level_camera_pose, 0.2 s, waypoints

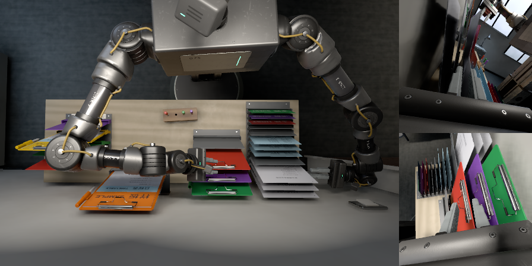R 43 951 -91, 65 75 -14, -1 -17 -99, 28. L 468 1092 -130, -100 6 3, 1 -26 97, 14. Base. Camera 2106, -1 100 4, 100 1 0
R511738227565575486499483401028 L617773218400506503501474597014 B500500500

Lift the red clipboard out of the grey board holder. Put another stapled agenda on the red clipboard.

R511739227 L616773217
